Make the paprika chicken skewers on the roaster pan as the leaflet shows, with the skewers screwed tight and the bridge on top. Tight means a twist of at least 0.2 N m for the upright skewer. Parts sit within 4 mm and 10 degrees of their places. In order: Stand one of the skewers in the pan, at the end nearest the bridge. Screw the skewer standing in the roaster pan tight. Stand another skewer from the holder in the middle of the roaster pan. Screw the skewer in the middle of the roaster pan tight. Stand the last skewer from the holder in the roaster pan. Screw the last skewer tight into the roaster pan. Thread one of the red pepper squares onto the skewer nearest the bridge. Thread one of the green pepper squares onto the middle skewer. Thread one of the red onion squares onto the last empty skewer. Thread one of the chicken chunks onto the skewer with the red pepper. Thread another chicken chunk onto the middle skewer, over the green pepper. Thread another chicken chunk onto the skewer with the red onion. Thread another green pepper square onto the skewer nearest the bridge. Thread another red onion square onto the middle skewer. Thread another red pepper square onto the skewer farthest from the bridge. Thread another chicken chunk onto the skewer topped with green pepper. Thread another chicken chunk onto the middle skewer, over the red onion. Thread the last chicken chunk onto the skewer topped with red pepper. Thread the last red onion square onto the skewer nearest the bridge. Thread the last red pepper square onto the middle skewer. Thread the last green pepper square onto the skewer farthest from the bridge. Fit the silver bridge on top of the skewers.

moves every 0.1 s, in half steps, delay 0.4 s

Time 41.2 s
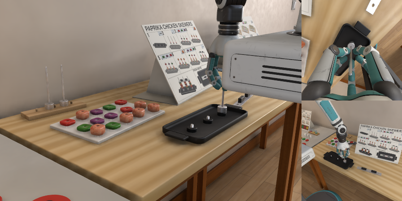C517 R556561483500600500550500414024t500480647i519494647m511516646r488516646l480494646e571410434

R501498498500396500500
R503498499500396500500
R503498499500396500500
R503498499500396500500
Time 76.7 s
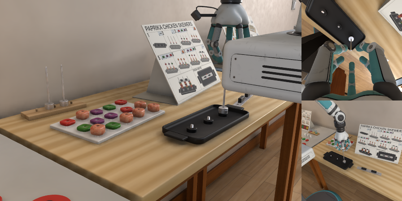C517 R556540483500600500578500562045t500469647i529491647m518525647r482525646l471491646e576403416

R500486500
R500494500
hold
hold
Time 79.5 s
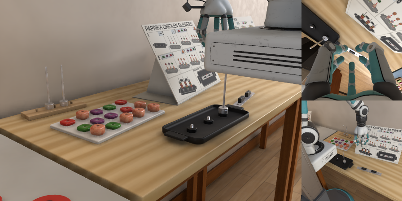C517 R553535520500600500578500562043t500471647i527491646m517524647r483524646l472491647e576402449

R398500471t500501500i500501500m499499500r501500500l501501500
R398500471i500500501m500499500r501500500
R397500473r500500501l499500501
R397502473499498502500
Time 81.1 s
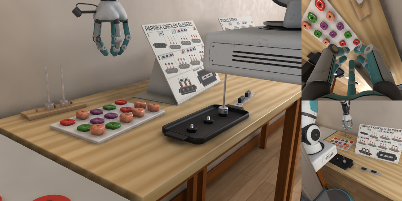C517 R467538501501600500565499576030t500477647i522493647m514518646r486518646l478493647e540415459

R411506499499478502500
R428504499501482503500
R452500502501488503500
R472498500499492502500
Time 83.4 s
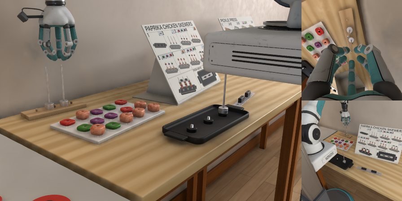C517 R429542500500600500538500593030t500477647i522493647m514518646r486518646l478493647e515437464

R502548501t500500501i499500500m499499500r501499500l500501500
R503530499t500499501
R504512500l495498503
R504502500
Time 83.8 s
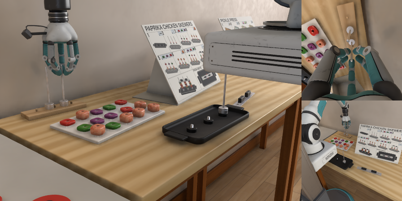C517 R430555501500600500536500593020t500482646i517495646m511515646r489515646l483495646e512442465

hold
Rt500502500i498501500m500499500r500499500l501500500
R502498501t500505500i495502500m498497500r502497500l504501500
hold
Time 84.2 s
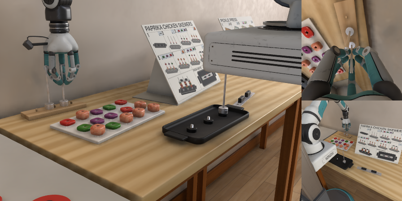C517 R430562501500600500536500593018t500482646i516495647m510514646r490514646l483495646e510445466

Rt500505500i495502500m497497500r503497500l504502500
Rt500504500i496501500m497496500r503496500l505502500
Rt500502500i498500499m498498500r502498500l503501500
Rt500505497i492502495m496494496r504494496l507502496
Rt500502500i498501500m499498500r501499500l502500500
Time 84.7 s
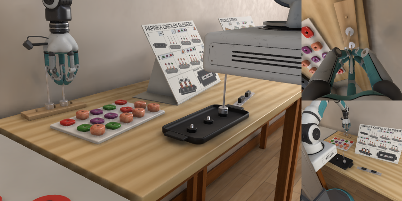C517 R430562501500600500536500593012t500487647i513496647m509512646r491512646l486495646e510445466

Rt500503498i495502497m497496497r503496497l505502497
Rt500507496i490504494m494491494r507491494l511503494
hold
Rt500505497i493503495m495494496r505493495l508502495
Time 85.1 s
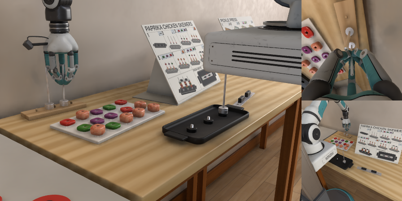C517 R430562501500600500536500593006t500490646i509496646m506509646r493509646l489497646e510445466

Ri493503496l507502496
Rr505493496
Rt500505498i492503496
Rm495494496
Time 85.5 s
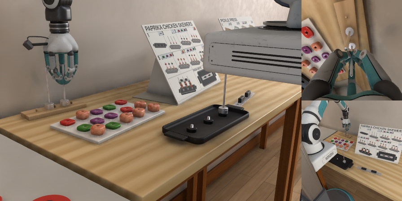C517 R430562501500600500536500593002t500492645i507497645m505507645r495508645l491497645e510445466

hold
Ri493503496m496495497
R502488501t500504498i494502496m497496497r504494496l506502497
R502476501t500503498i495502497m497496498r504495497l505502498
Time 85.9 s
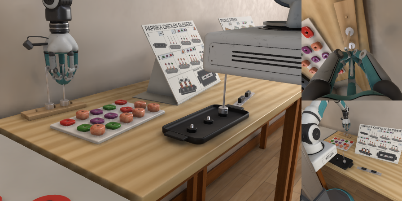C517 R430562501500600500536500593002t500491646i507497646m505507645r494508646l491497645e510445466

R503460499m498497498r503496497l504502498
R504450500i496502497
R504438500t500502499i496501498m498498498r503496497l503501498
R504432501
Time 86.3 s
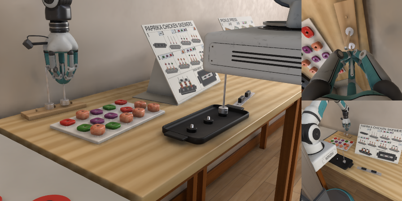C517 R430560501500600500536500593002t500491646i508497646m505507646r494508646l491497646e511445466

R502442501t500503498i495502497m497497498l504501498
R502460501
R503480499
Rr504495497
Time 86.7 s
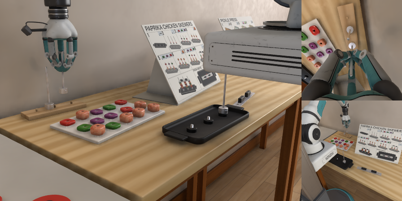C517 R430549501500600500536500593003t500491646i508497646m506507646r494508646l491497646e513440465

Rt500504498i494502496m497496497r504494496l505502497
Rl506502497
B499500500
B493500500
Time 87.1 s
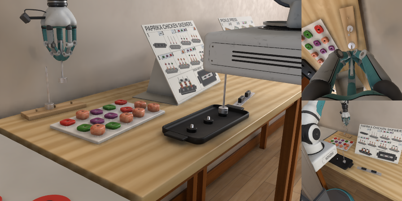C517 R430542501500600500536500593003t500491646i508497646m505508646r494508646l491497646e516437464

B481500500
B467500500
B454499500
R507494498 B445499499
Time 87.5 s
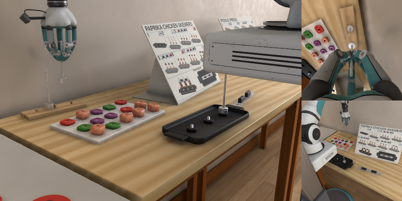C517 R431543500500600500536500593002t500491646i508497645m505507645r494508646l491497646e516437463

B440499499
B438499500
B439499500
B444500499
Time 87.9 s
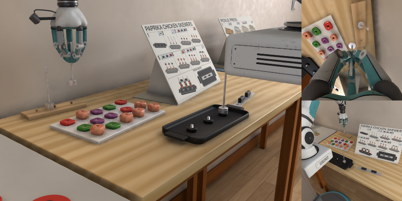C517 R443542491500600500536500593002t500491646i508497645m505507645r494508646l491497646e526436455

B453500499
B464499500
B477499500
B490500500
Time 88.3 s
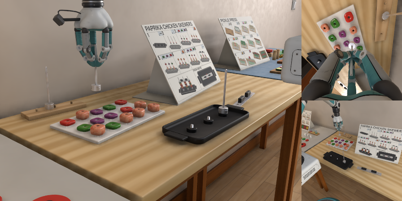C517 R463542474500600500536500593002t500491646i508497645m505507645r494508646l491497646e546437439

hold
Ri494501497m497497498r504495496l505501497
hold
hold
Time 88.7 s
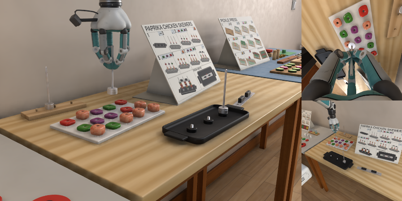C517 R475542466500600500536500593002t500491646i508497645m505507645r494508646l491497646e559437429

hold
hold
hold
R513498500500484500500
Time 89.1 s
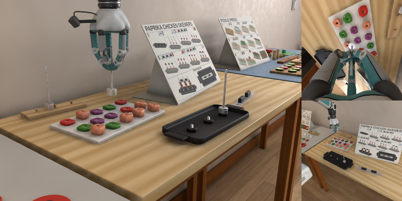C517 R474543466500600500536500593003t500491646i508496646m505507646r494508646l491497646e559437429

R525498501500464500500
R542496501500436500500
R555498501500412500500
R559498500500400500500
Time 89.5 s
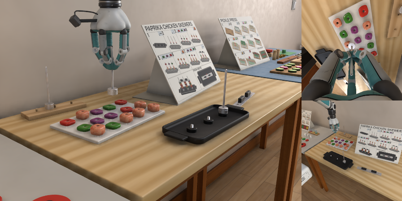C517 R474543466500600500535500594003t500491646i508496646m506507646r494508646l491497646e559437429

R559500500500400500500
R558500500500400500500
R559500500500402500500
R559498500500402500500
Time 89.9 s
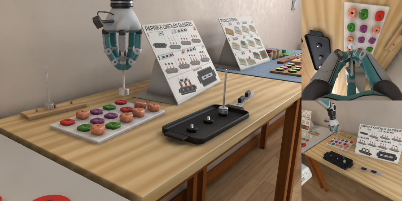C517 R483543466500600500483500599003t500491646i508496646m506507646r494508646l491497646e563432428

R559498500500400500500
R558500500501400498500
R558500500501402498500
R559500500500402500500
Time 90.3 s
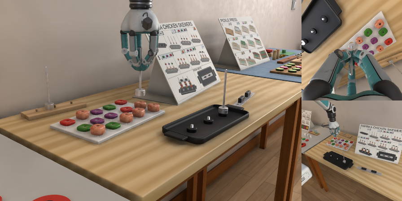C517 R495543466500600500421500561003t500491646i508496646m506508646r494508646l491497646e570425428

R559498500500402500500
R559498500500400500500
R557500502500400500500t501504498m498496497r504495497l504503497
R558500500501402498500
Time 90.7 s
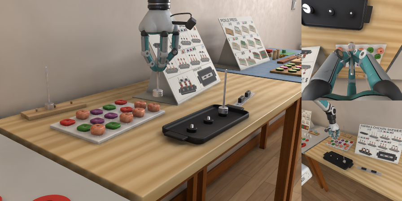C517 R507544466500600500400500492003t500491646i508496646m506508646r494508646l491497646e577419427

R559498500503402499500
R559498500500400500500
R559500500500400500500
R559500500500402500500
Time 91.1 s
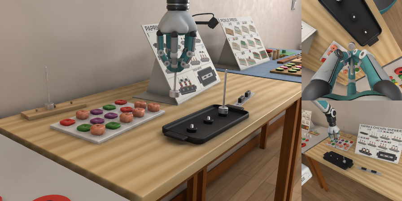C517 R519544466500600500431499427003t500491646i508496646m506507646r494508646l491497646e584415426

R555500501500406500500
R551500500501414498500t501503498m497497498l504501498
R542500501501428498500t501504498i493502496
R530498500500450500500
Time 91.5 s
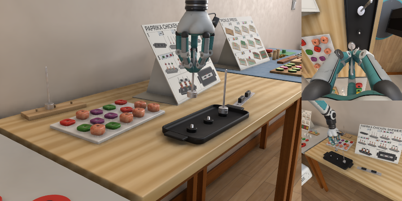C517 R532544466500600500498500400003t500491646i508496646m506507645r495508646l491498646e591411424

R517498500500472500500
hold
R504498499500498500500
Rt501503498i494502496r503495497l504501498
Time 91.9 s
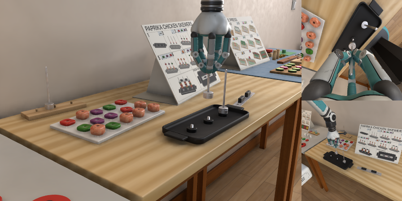C517 R541545466500600500554500416003t500491646i508496646m506507645r495508646l491498646e596409423

hold
Rt501503498l504500498
Rt501503498i493502496
Rt501504498r504495496l505501497
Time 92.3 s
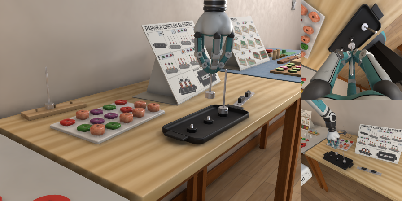C517 R542545466500600500561500420003t500491646i508496646m506508646r495508646l491498646e597408422

Rt501505498i492502496m496496498r504494496
Rt501505498r505494496l506502497
Rt501505497i492502495m496496497l505502497
Rt501504498i493502496r504495497l504501498
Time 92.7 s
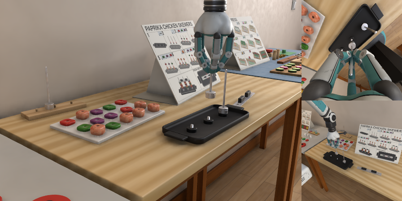C517 R542545466500600500560500420003t500491646i508497646m506507645r494508646l491497646e597408422

Rt501503498i494501496m498498498r503496497l503501498
R504504501t501502499i495501498m499499499l502501499
R503518499
R503534499i495501497m499498499
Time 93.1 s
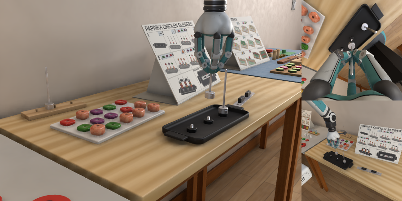C517 R542545466500600500560500420002t500492646i508497646m505507646r494508646l491497646e597408422

R503546499r503496498
R503548499r502497498
R503536499
R503518499
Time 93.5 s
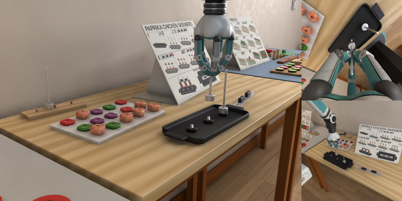C517 R542548466500600500560500420003t500491646i508497646m506508646r494508646l491497646e596409423

R504506499
hold
R502498501
hold
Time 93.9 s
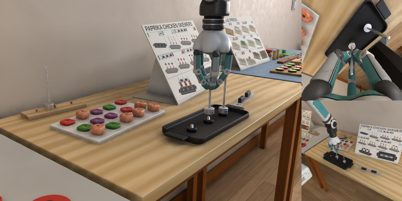C517 R542557466501600500560499420003t500491646i508497646m506508646r494508646l490497646e590412428

hold
Rm498498499r503496498
hold
hold
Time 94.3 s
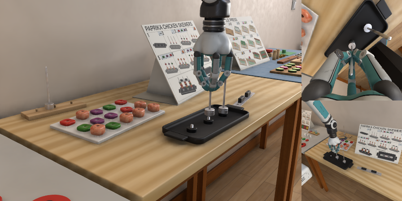C517 R542557466500600500560500420003t500491646i508497646m506508646r494508646l490497646e590413428

R502504501
R500510500t500502499i496500498
R501512498m499499499l502500499
R503510499
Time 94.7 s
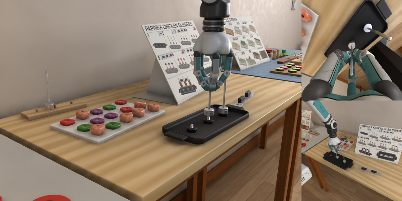C517 R542557466500600500560500420003t500491646i508497646m506508646r494508646l490497646e590413428

R504508499i497501498r502497498
R504506499
Rl501501499
Ri496501498r502497498l502501499
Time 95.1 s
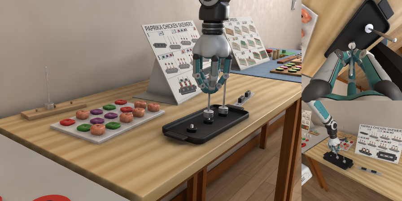C517 R542559466500600500560500420003t500491646i508496646m506507646r494508646l491497646e589414429

Rm498498499
Rt500503498i495501498r503496497
hold
Rl503501499
Ri495502497m498498498
R504496499t500504498i494502497m498497498r503495497l504502498
R504490499
R503486499
R503484499
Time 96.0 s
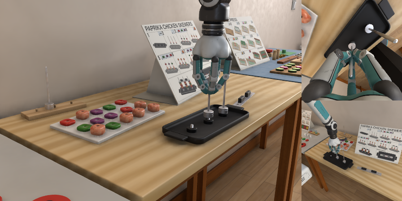C517 R542560466500600500560500420003t500491646i508496646m505507646r495508646l491497646e588414429

hold
hold
Rt500503498i495501497m498498498r503496497l503501498
hold
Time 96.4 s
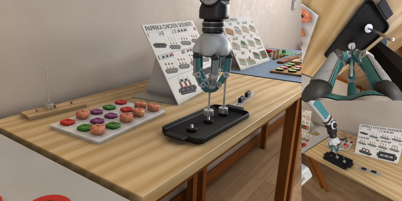C517 R542558466500600500560500420003t500491646i508496646m506507646r494508646l491497646e589413428

Rm498498499r502496498
Rr503495497
Rt500504498i493502496m497496498r504494497l505502497
Rr504494496
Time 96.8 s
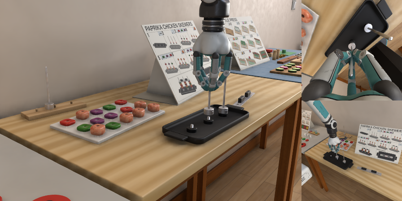C517 R542557466500600500560500420003t500491646i508496646m506507646r494508646l491497646e590413428

Rm497496497
Rl505501497
Ri494502496m498497498r503495497l504501498
R505502498
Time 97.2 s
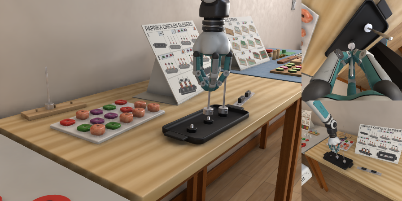C517 R542557466500600500560500420003t500491646i508496646m505507646r494508646l491497646e590413428

R507506498
R507508498
R504510499
R503508499
